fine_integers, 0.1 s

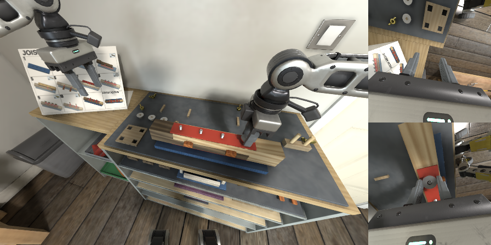R 358 -198 117, 0 0 -100, -96 27 0, 33. L 482 302 220, 0 0 -100, -97 26 0, 48. Base. Head 0 45. Camera 121 0 421, 71 0 -71, 0 -100 0
35849,-19808,11687,19012,-24968,20,3270,48178,30175,22024,-19099,24933,14,4777,0,0,0,-14,7857

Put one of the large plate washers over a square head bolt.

35816,-19901,11119,19017,-24967,9,18,48179,30175,22018,-19099,24934,15,4777,-1,-2,-2,-11,7852
